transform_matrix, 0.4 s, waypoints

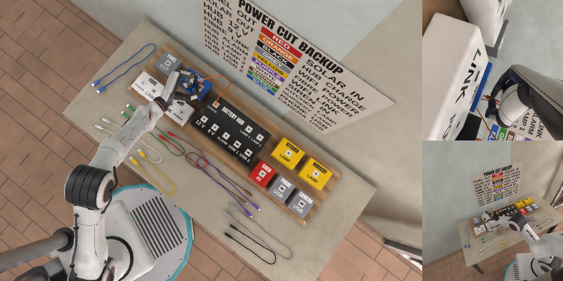R 704 431 84, 88 -34 -35, 36 93 2, 0, tips 24 52 154, 26 78 157, 9 64 89, -14 61 79, -31 59 72. Base. Camera 529 49 1277, 7 13 -99, 86 -51 0
matrix: -0.317 0.364 0.876 0.704 0.142 0.931 -0.336 0.431 -0.938 0.018 -0.347 0.084; gripper: 0.000; thumb: 0.024 0.052 0.154; index: 0.026 0.078 0.157; middle: 0.009 0.064 0.089; ring: -0.014 0.061 0.079; little: -0.031 0.059 0.072
base: 0.000 0.000 0.000

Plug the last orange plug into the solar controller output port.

matrix: -0.318 0.364 0.875 0.703 0.142 0.931 -0.336 0.432 -0.938 0.018 -0.347 0.082; thumb: 0.025 0.060 0.151; index: 0.027 0.071 0.153; little: -0.030 0.059 0.072
